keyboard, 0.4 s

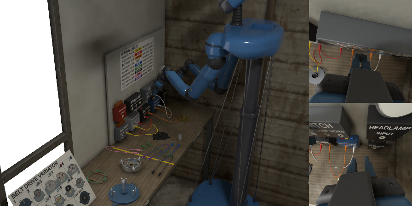R 153 1031 2660, -56 82 11, 18 0 98, 26. L 10 1047 2506, -41 89 20, 44 0 90, 11. Base. Camera 1256, 0 41 91, 100 -1 0

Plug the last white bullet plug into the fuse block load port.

L> a2 w1 x10
